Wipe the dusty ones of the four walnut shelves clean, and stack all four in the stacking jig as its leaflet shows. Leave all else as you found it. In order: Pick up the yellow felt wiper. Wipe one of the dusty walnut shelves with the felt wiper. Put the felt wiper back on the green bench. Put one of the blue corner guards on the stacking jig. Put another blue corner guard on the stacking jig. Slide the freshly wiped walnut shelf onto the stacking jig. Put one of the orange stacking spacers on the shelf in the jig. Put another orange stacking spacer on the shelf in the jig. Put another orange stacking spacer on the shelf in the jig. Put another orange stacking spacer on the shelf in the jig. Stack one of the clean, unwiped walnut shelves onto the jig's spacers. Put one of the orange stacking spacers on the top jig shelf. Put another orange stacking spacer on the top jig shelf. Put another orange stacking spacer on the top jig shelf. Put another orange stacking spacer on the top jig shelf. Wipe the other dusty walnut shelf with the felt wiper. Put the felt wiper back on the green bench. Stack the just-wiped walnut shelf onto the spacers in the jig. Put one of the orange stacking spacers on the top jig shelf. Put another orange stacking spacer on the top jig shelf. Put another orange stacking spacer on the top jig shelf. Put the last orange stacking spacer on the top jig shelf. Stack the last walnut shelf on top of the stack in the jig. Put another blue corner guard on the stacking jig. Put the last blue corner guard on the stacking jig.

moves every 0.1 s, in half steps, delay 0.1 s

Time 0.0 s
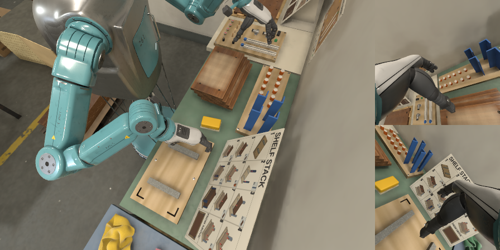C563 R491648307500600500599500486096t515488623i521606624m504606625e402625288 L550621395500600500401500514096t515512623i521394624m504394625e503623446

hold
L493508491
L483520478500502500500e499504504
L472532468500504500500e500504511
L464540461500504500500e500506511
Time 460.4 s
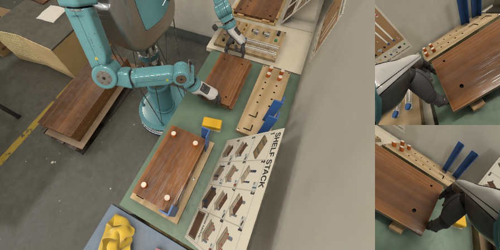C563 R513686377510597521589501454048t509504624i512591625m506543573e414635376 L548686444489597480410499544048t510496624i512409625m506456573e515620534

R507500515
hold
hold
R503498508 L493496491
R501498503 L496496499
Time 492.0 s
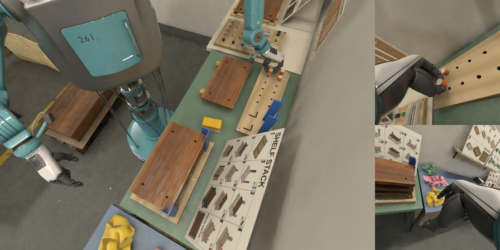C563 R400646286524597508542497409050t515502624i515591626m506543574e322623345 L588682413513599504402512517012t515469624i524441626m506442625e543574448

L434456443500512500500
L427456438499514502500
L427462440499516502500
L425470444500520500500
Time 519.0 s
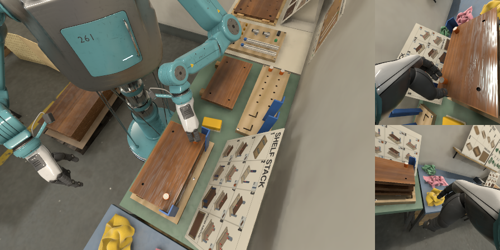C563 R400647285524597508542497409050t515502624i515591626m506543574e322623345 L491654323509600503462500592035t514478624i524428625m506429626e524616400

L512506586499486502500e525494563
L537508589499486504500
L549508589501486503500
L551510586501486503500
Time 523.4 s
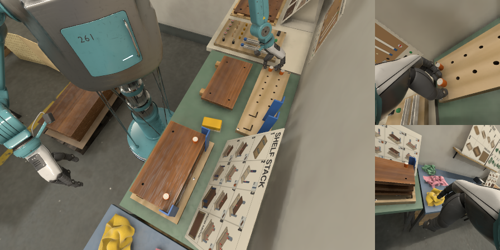C563 R400646286524597508542497409050t515502624i515591626m506543574e322623345 L594689424500600500401500516036t515479624i524427625m506428626e542578448

L501506498
L503510497
L503508497
L503502499
hold
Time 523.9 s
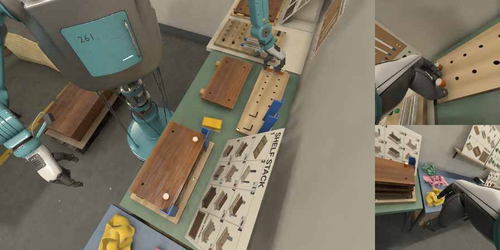C563 R400646286524597508542497409050t515502624i515591626m506543574e322623345 L594691424500600500401500516036t515479624i524427625m506428626e542580448

hold
Lt500495500i500504500m500506500
hold
Lt500495500i500504500m500506500
Lt500496500i500504500m500506500
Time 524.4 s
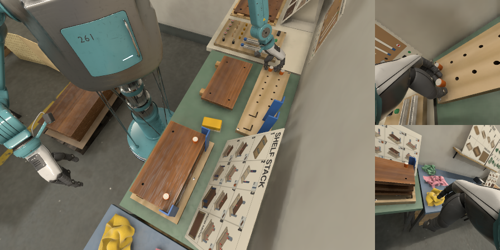C563 R400646286524597508542497409050t515502624i515591626m506543574e322623345 L594691424500600500401500516027t515474624i524431625m506434626e542580448

Lt500496500i500504500m500506500
Lt500496500i500504500m500506499
Lt500496500i500504500m500506499
Lt499496500i500504500m500505500
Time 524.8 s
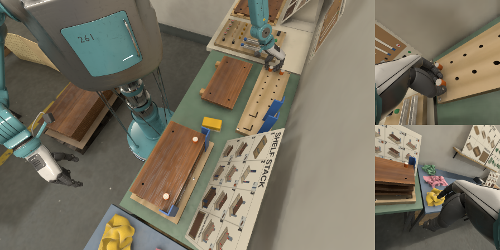C563 R400646286524597508542497409050t515502624i515591626m506543574e322623345 L594691424500600500401500516017t516470625i524436625m506441625e542580448

Lt499501500i500504500m500499500
Li500505500m500499499
Li500505500
Li500505500
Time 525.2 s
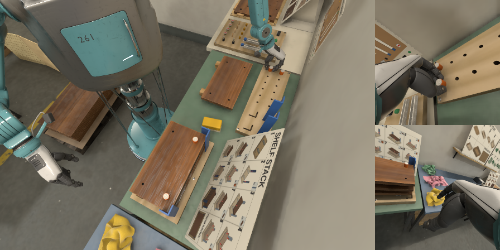C563 R400646286524597508542497409050t515502624i515591626m506543574e322623345 L594691424500600500401500516016t515471625i524441626m506440625e542580448

Lt500495499i499501500m500501500
Lt501492498i499501498m500503499
Lt501494499i499501499m500502500
Lt501494499i499503499m500502499
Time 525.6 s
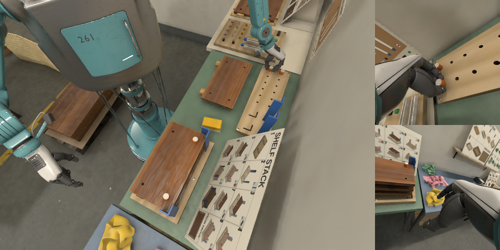C563 R400646286524597508542497409050t515502624i515591626m506543574e322623345 L594691424500600500401500516014t515469624i524441625m506441625e542580448

Lt500494499i499504499m500503499
Lt500493498
hold
hold
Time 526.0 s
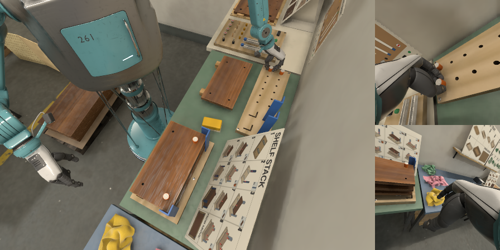C563 R400646286524597508542497409050t515502624i515591626m506543574e322623345 L594691424500600500401500516013t515469624i524441625m507441625e542580448

L499494502
L499490502
L499484502
L500480500
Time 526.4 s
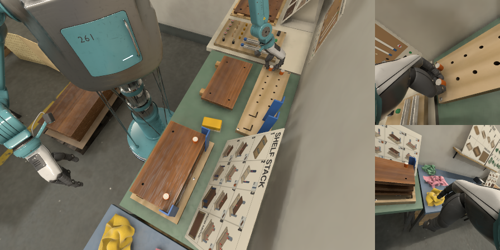C563 R400646285524597508542497409050t515502624i515591626m506543574e322623345 L594689424500600500401500516013t515469624i524441625m507441625e542579448

L500474500
L496472499
L483474489500502500500
L467478475500504500500
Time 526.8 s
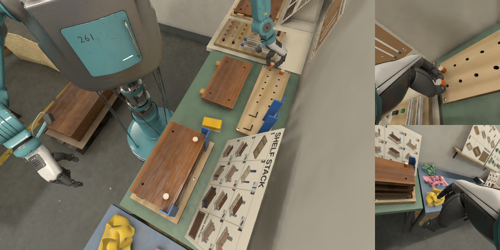C563 R400646286524597508542497409050t515502624i515591626m506543574e322623345 L593683423500600500401500517013t515469624i524441625m507441625e543571448

L447474459500506500500
L431470446500510500500
L422468440500510500500m499504498
L420470440500512500500t500492498
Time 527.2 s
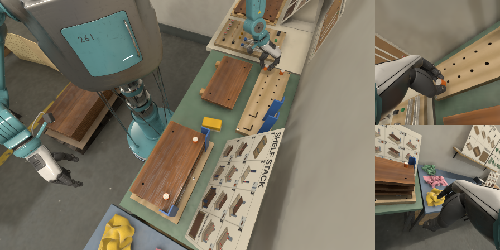C563 R400647286524597508542497409050t515502624i515591626m506543574e322623345 L581678414501600500402501522013t515469624i524441625m507441625e544566448

L423472439500516500500t500491498i499505499m500505498
L423476437499520502500i499505498
L423478437499524502500
L421480438502524501500t500492498i500504498m500504498
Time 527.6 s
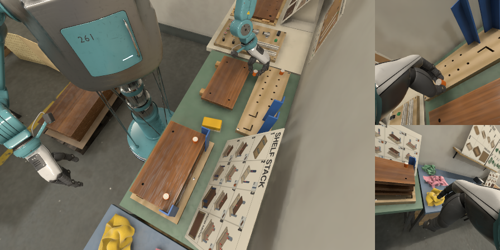C563 R400646285524597508542497409050t515502624i515591626m506543574e322623345 L562672400501600500407500536013t515469624i523442625m507441625e544562447

L418482439500524500500t500493498i500503499
L418482439499524502500t500494498
L421480438499524502500i499502500m499503499
L421480438500524500500
